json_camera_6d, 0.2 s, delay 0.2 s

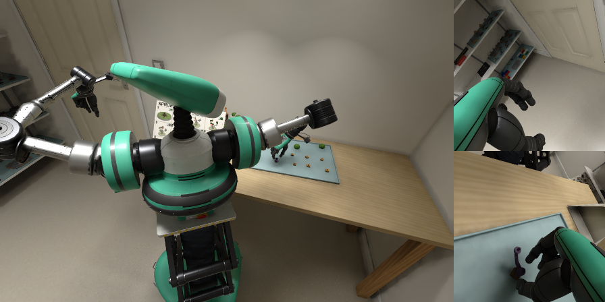R 290 31 1218, 0 71 71, -93 26 -27, 15, tips 15 26 125, 15 68 125, 6 44 74, -10 40 66, -21 39 60. L -615 -181 987, -4 77 63, 75 44 -50, 45, tips 15 -16 124, 24 -76 125, 6 -77 125, -10 -40 66, -21 -39 59. Base. Camera 835, 3 -77 -63
{"right": {"position": [0.290, 0.031, 1.218], "rotation": [0.376, 0.656, -0.655, -0.927, 0.264, -0.268], "gripper": 0.015, "thumb": [0.015, 0.026, 0.125], "index": [0.015, 0.068, 0.125], "middle": [0.006, 0.044, 0.074], "ring": [-0.010, 0.040, 0.066], "little": [-0.021, 0.039, 0.060]}, "left": {"position": [-0.615, -0.181, 0.987], "rotation": [0.661, -0.456, 0.595, 0.749, 0.439, -0.496], "gripper": 0.045, "thumb": [0.015, -0.016, 0.124], "index": [0.024, -0.076, 0.125], "middle": [0.006, -0.077, 0.125], "ring": [-0.010, -0.040, 0.066], "little": [-0.021, -0.039, 0.059]}, "base": [0.000, 0.000, 0.000]}

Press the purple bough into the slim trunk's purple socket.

{"right": {"position": [0.289, 0.041, 1.227], "rotation": [0.375, 0.660, -0.652, -0.927, 0.265, -0.265], "gripper": 0.015, "thumb": [0.015, 0.026, 0.124], "index": [0.015, 0.068, 0.125], "middle": [0.006, 0.044, 0.074], "ring": [-0.010, 0.040, 0.065], "little": [-0.021, 0.039, 0.059]}, "left": {"position": [-0.615, -0.182, 0.987], "rotation": [0.661, -0.456, 0.596, 0.749, 0.439, -0.496], "gripper": 0.046, "thumb": [0.015, -0.016, 0.124], "index": [0.024, -0.076, 0.125], "middle": [0.006, -0.077, 0.125], "ring": [-0.010, -0.040, 0.066], "little": [-0.021, -0.039, 0.059]}, "base": [0.000, 0.000, 0.000]}
